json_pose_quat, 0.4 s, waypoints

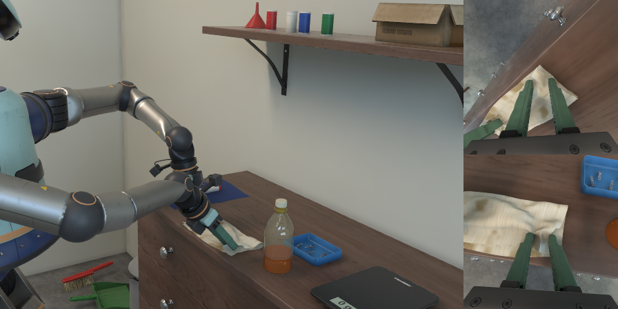R 510 235 17, 42 49 -76, 76 -65 0, 25. L 397 342 16, 19 1 -98, -9 100 -1, 25. Camera 727 -935 581, -17 95 -28, 98 19 3
{"right": {"position": [0.510, 0.235, 0.017], "rotation": [0.144, -0.851, -0.396, -0.314], "gripper": 0.025}, "left": {"position": [0.397, 0.342, 0.016], "rotation": [0.096, -0.043, 0.994, 0.001], "gripper": 0.025}}

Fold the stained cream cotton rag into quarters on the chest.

{"right": {"position": [0.516, 0.231, 0.015], "rotation": [0.139, -0.852, -0.397, -0.311], "gripper": 0.040}, "left": {"position": [0.397, 0.343, 0.015], "gripper": 0.036}}
